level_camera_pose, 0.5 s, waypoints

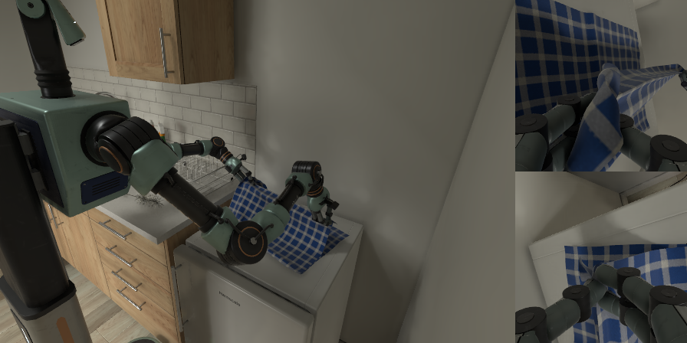R 257 543 808, 43 87 23, -66 48 -58, 0, tips 0 -5 145, 12 4 148, -12 4 147. L -12 540 1076, 72 58 -38, 31 -76 -57, 0, tips 0 1 144, 12 -7 148, -12 -3 147. Camera 683, 1 41 91, 100 -2 0
R564636452543587523434548442000t500500500i500500500m500500500 L497635519572558462531424443000t500500500i500500500m500500500

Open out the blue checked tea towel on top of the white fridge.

R568642457553582519437554443000t500522487i500480488m500481490 L499636523574560468538425446000t500479487i500522488m500517490
